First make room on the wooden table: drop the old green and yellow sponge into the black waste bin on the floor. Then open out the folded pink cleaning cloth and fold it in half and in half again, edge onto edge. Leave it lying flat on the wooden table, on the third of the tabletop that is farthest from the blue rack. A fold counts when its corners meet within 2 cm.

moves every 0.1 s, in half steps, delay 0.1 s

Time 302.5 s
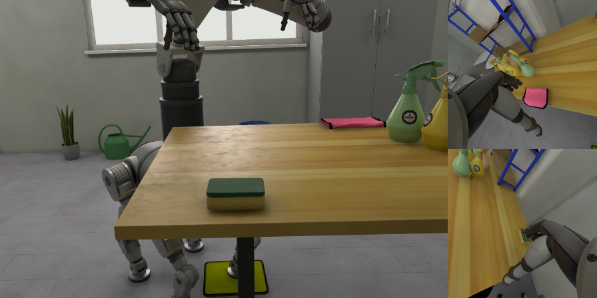C517 R475504465500600500570500428081t513490603i518589604m503590605r489590602l476588586e383439495 L553496545500600500430500572080t513510603i518411604m503411605r489410602l476412586e584489614

hold
R500510500 L501508498e502508497
R501526498502500501500e506516494 L501526498502500501500e511518492
R504536497e510516494 L505546496504500505500e518534487
R503532499e511500497 L509554491506500506500e517544486
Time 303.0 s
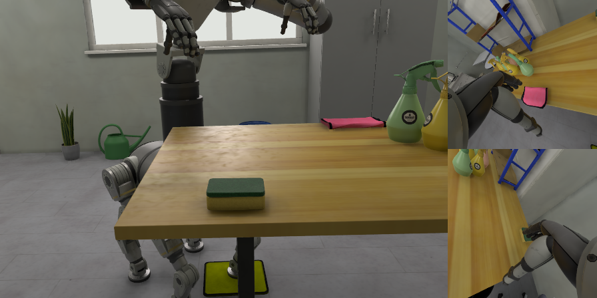C517 R475509464500600501569501428081t513490603i518589604m503590605r489590602l476588586e384442494 L553502544498600502431498572080t513510603i518411604m503411605r489410602l476412586e586493613

R499512502498500499500 L506538494504500505500e508534490
R496494503
hold
L500502500
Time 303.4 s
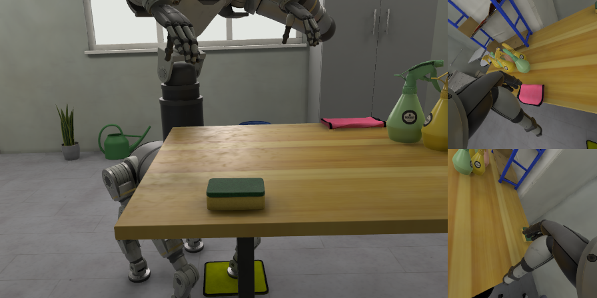C517 R475509465500600500570500428081t513490603i518589604m503590605r489590602l476588586e385439495 L553506544496600503431495572080t513510603i518411604m503411605r489410602l476412586e587497611

hold
hold
R515516469500512500500
R530536434498524499500
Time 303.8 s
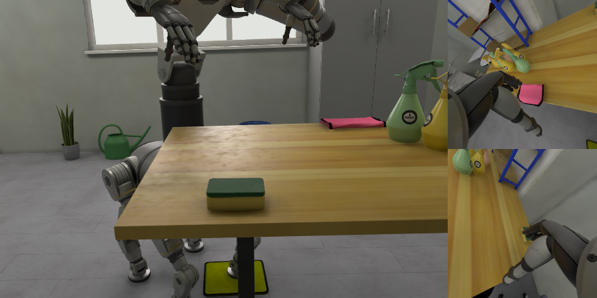C517 R475510464500600500569500427081t513490603i518589604m503590605r489590602l476588586e385439495 L554506544496600503431495572080t513510603i518411604m503411605r489410602l476412586e587497612

R536548419500530500500e527702460
R532542422500530500500e546696475
R535538428497528501500e565654481
R536544424499530502500
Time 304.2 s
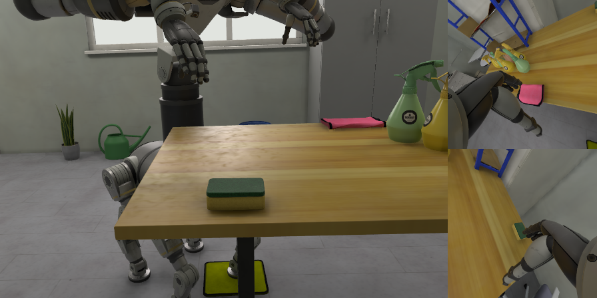C517 R483521445500600500549500413081t513490603i518589604m503590605r489590602l476588586e395483486 L554506544496600503431495572080t513510603i518411604m503411605r489410602l476412586e588498611

R538542420499530502500
R537542422497528501500
R537542422497528501500
R535542421498530499500r500499500
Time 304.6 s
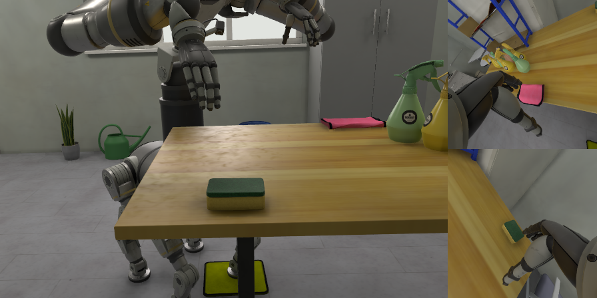C517 R490529430500600501531501405081t513490603i518589604m503590605r489590602l476588586e408496484 L554506544496600503431495572080t513510603i518411604m503411605r489410602l476412586e587497612

R535542421498530499500t500501500i500499500m500499500
R535542421497530501500
R538540420497530501500
R536538424497528501500
